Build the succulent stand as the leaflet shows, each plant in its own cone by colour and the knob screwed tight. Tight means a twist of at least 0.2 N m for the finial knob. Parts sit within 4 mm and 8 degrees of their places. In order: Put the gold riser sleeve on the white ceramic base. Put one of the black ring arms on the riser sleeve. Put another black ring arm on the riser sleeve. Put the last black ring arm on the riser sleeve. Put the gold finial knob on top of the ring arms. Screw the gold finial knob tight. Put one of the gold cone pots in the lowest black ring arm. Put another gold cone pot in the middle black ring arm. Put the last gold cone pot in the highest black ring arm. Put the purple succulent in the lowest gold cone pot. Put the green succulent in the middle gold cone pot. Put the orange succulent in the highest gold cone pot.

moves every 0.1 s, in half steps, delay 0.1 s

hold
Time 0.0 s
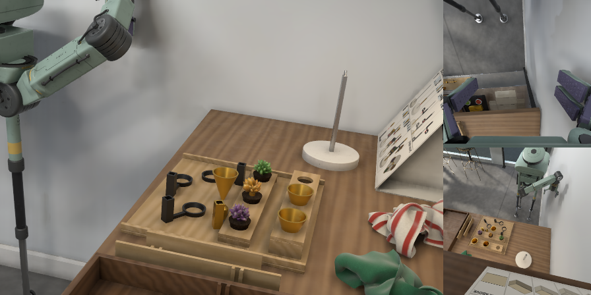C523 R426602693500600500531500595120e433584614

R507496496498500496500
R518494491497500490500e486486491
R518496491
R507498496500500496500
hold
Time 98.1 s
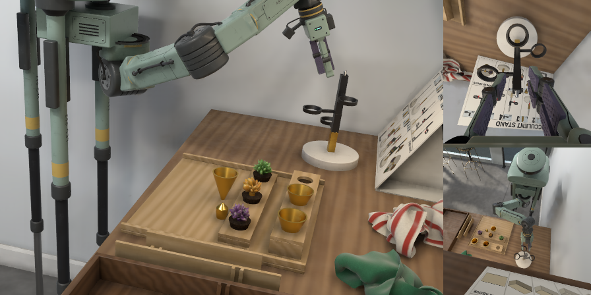C523 R579591612541591502497500600038e496574554

R473506466500500504500
R456510447500500504500e456512462
R446514432500500506500
R440516423499500509500
R442518422499500509500e439524456
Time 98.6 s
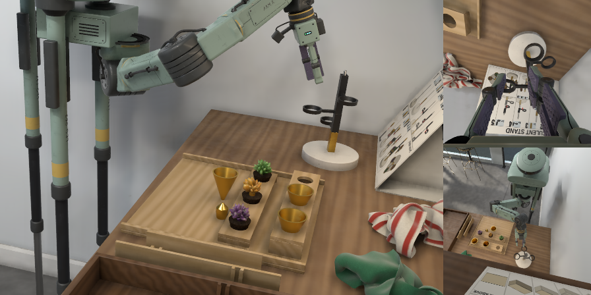C523 R569593599538593501496500600038e487577546

R439518421499500509500
R440514423499500509500e432518466
R439514426499500509500e419498471
R442516429499502509500e418496475
R443522424499502509500e426506479
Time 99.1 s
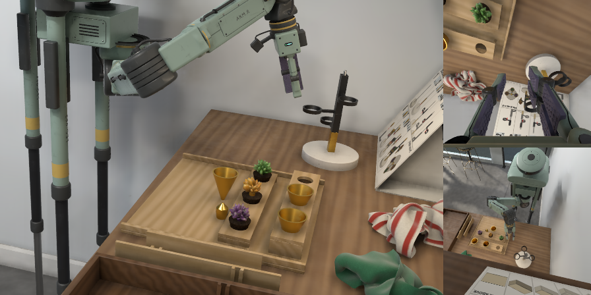C523 R553598579531595501496500600038e469582536

R446528421500500511500e422502485
R449532419500500511500e428502489
R453532424498500512500e440508490
R455534423498500512500e438498497
R457536423500500511500e441498499
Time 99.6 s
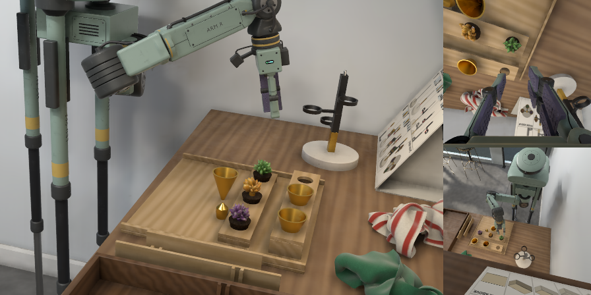C523 R539606558522597501497500600038e449584531

R455536423500500511500
R457536423498500512500e460516497
R454536421498500512500e450494505
R451534423498502510503e451490507
R452536425498502512503
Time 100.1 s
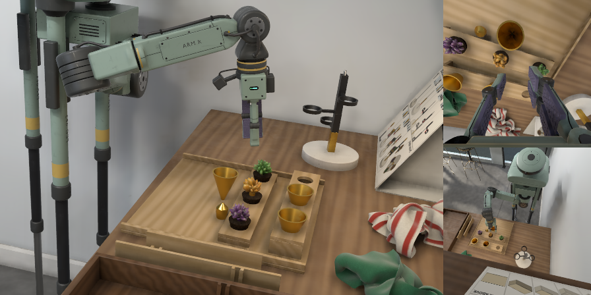C523 R527615537513599500497500600038e435585531

R454544426500500511497e473518498
R459550428500500511500
R460550430499500513493e479492507
R467542442498500512500
R474528459497500508500e491490504
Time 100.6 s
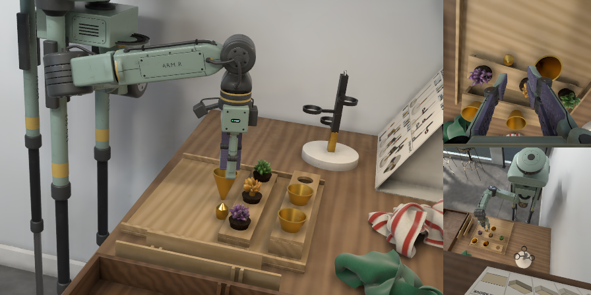C523 R515628518502600501497499600034e428587532

R487514479
R495504493
R500500500
hold
R500500500
R501506502
R501514502
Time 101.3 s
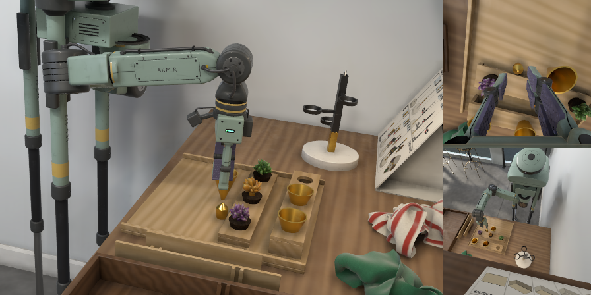C523 R513630514500600499497501600034e426586532

R503524501
R502530499500502500500
R503532501
R501532502500500500503
R501534502e497512499
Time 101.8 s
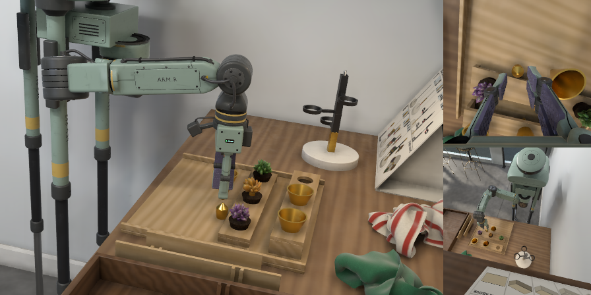C523 R513637514500600500498500600034e426590531

R501532502
R500524500502502499495
R502518499
R502510499500500500500
hold
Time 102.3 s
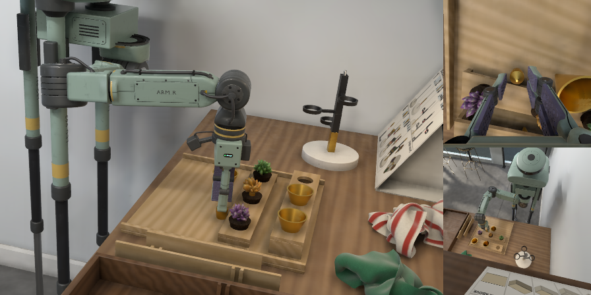C523 R513644514500600500498500600033e425593531

hold
hold
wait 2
R500506500
R500512500
R500516500
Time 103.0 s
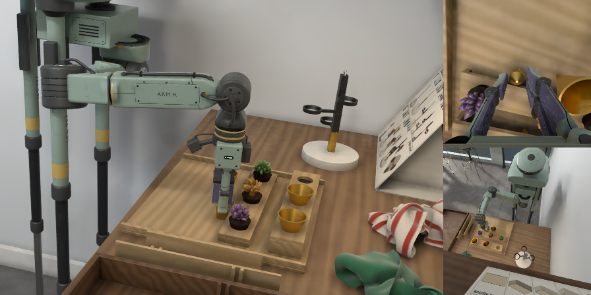C523 R514645514500600500498500600032e425593531

R500514500
R498514501
R498514501
R500510500
hold
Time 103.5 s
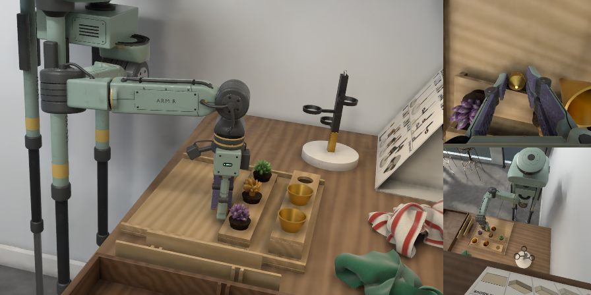C523 R513649514500600500498500600032e425596530

R500500500
hold
R500500500500500500487
hold
hold
hold
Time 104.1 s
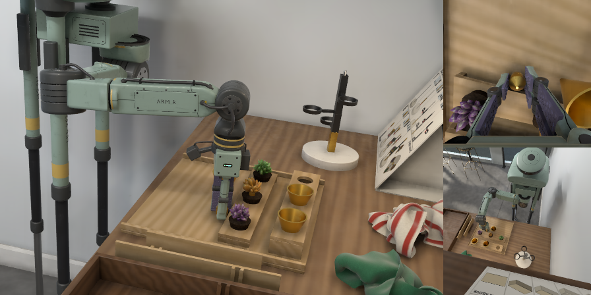C523 R514649514500600500498500600026e425596530

hold
hold
hold
hold
R498480501e499484503
R498456501
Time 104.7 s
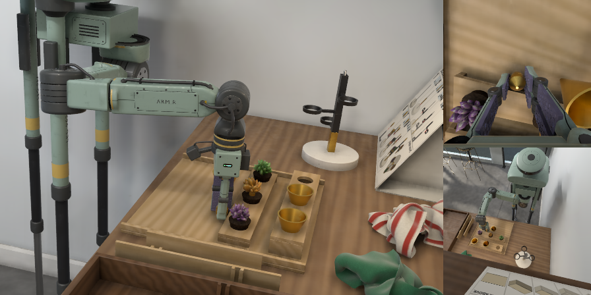C523 R513649514500600500498500600025e425596530

R497430499
R500418500e508458508
R508420508500490500500
R514432518500480500500
R520452526500472500500
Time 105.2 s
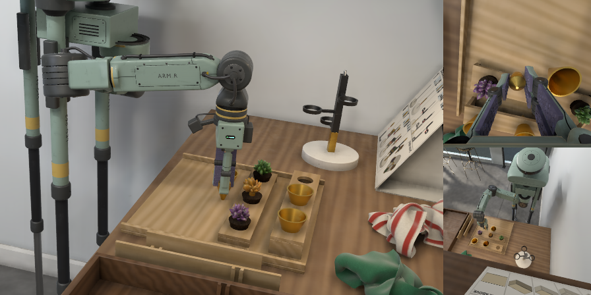C523 R514632515500600500495500600025e426587532

R524462531500466500500
R526466532500462500500e527484502
R526464532501462502500
R526464532500462500500
R526466532500462500500
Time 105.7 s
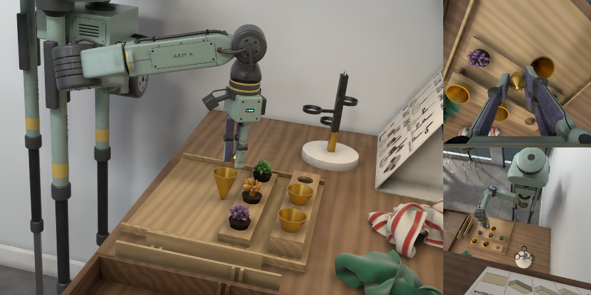C523 R520621523500600500465500594025e433583532

R525466533500462500500e529486501
R525466533500462500500
R525464533502462499500
R524466531502462499500
R527468534500462500500e533486506
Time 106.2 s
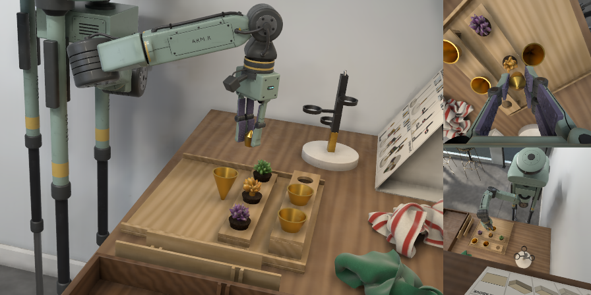C523 R527611532500600500434500575025e441580533

R531470537500464500500
R532474541500464500500
R535476544500462500500
R537478543500462500500e544490508
R537480543500462500500
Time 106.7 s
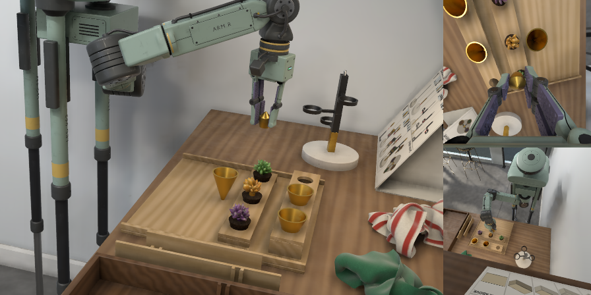C523 R535604542500600500412500548025e452577534

R535480544500464500500
R534478545499462498500
R534476545499462498500e541488515
R535474544500462500500
R537474543500464500500
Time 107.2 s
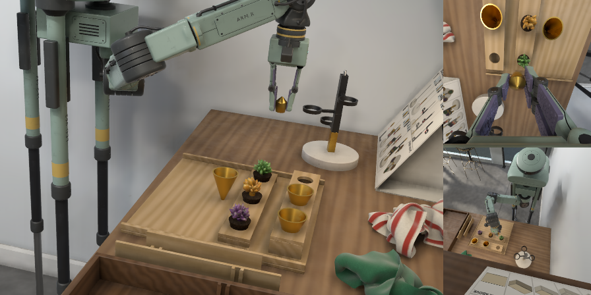C523 R544598554500600500401500514025e464575537

R539476542500464500500
R537478543500462500500e547488524
R537478547500462500500e541482526
R534478546499462498500e537478528
R534478545501462497500e536480530
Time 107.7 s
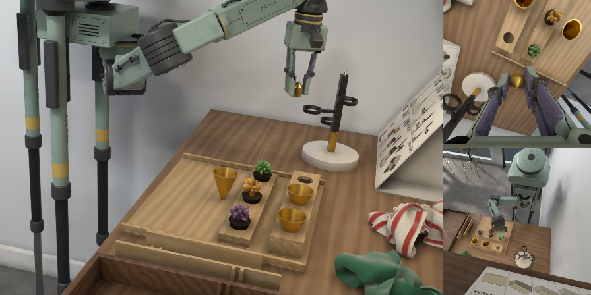C523 R555591565499600500402499479025e477571544

R535482544502462499500
R536486546500462500500e541486531
R536490546500464500500
R534492546499464498500e536488530
R536494546499462498500
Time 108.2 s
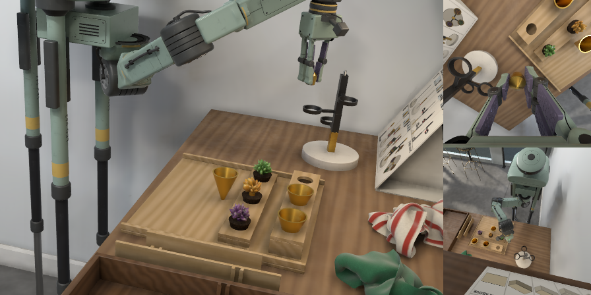C523 R564587578499600500415500447025e488568552

R537492547499462498500e538490539
R536492546500462500500
R536492546500462500500e537490541
R538492545502462499500
R537492543501464497500e532490545
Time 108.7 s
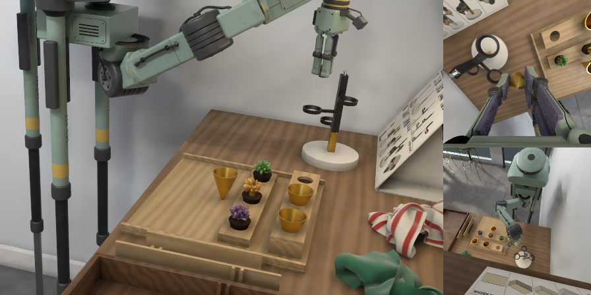C523 R574585590499600500440500420025e499565563

R537494543499464498500
R539492547499462498500e534490551
R548496558500462500500
R552500563499466498500e544496575
R547506556499474498500
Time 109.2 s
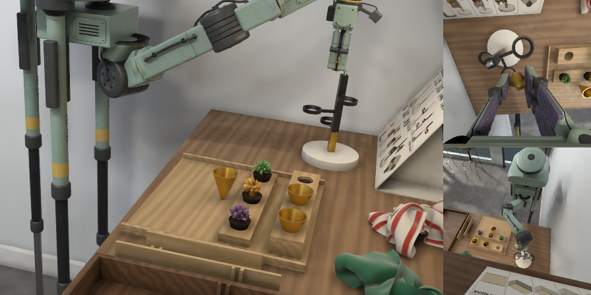C523 R585583603499600500471500404025e509564577

R533504538499484498500
R517504521
hold
hold
hold
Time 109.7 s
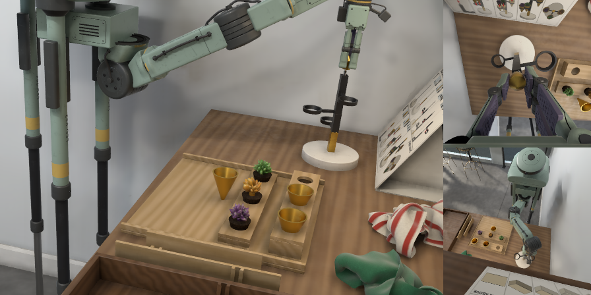C523 R592585612500600500484500401025e516565589

R500502500
R500504500
R500504500
R500504500
R500504500
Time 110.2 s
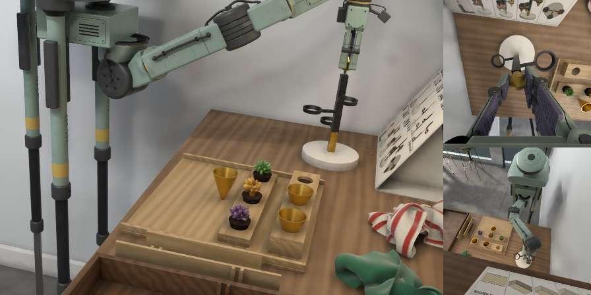C523 R592585612500600500484500401025e515565588

R500504500
R501504502
hold
hold
hold
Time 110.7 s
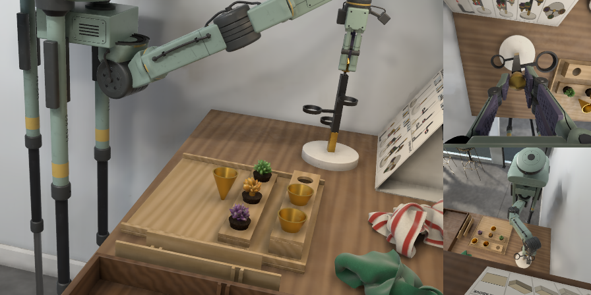C523 R592586612500600500484500401025e515565587

R499500498500538500500e494490500
R499500498500576500500
R499498498500592500500
R499500498500596500500e495492498
R499500498500592500500
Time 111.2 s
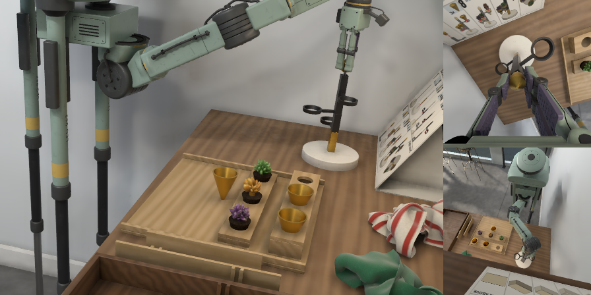C523 R592586612500600500435500424025e515564587

R499500498500592500500
R499500498500594500500e494492500
R499500498500596500500
R497498499500594500500
R500500500500594500500e494490502
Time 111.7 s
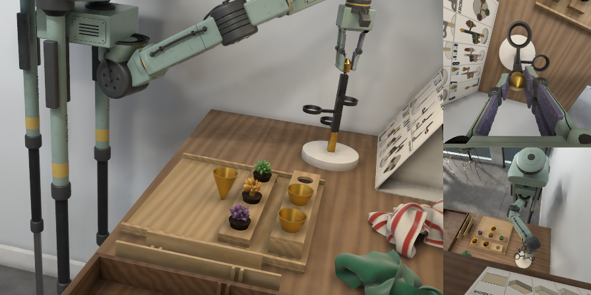C523 R592586612500600500400500500025e513562587

R500500500500594500500
R498498501500592500500
R498498501500596500500
R498498501500594500500
R498500501500596500500
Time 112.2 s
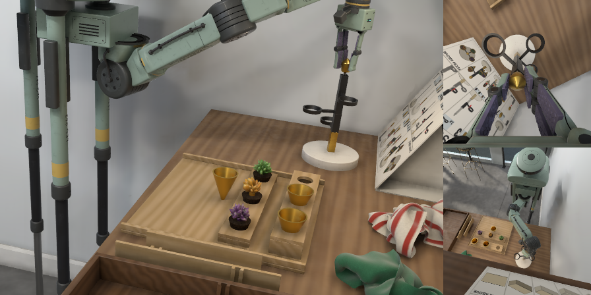C523 R592586612500600500436500577025e512561587

R498500501500586500500
R500500500500554500500
R500500500500520500500
hold
hold
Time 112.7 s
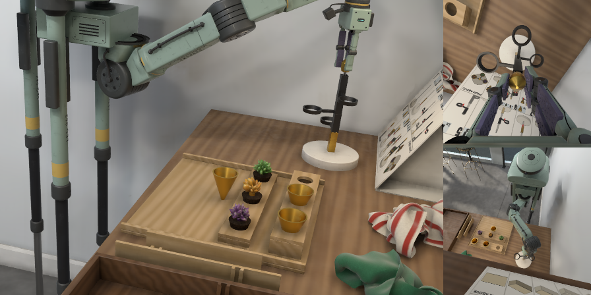C523 R591586612500600500482500598025e512560587

R500500500500542500500
R500500500501584502500
R501500502501600502500
R501502502500602500500e502504499
R501500502500602500500
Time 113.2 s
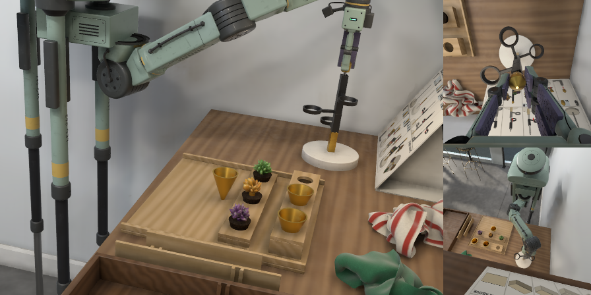C523 R592586612500600500539500592025e512560588

R500500500500602500500
R501498502500600500500
R500500500500600500500
R500500500500602500500e502504499
R500500500500602500500
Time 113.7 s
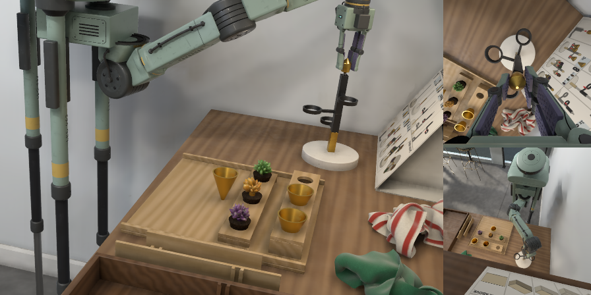C523 R592586612500600500598500522025e512560588

R502500499500600500500
R502500499500604500500
R500500500500602500500
R500500500500594500500
R500498500500560500500
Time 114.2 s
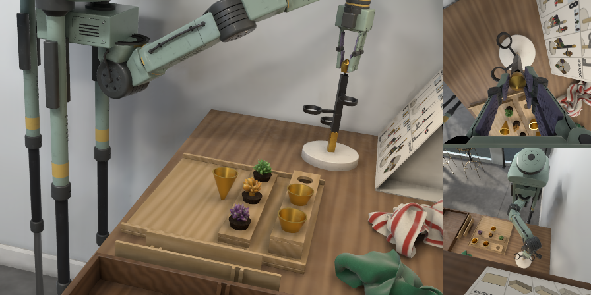C523 R592587613500600500575500434025e512560588

R500498500500522500500
hold
R500500500
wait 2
R500502500
hold
R500502500
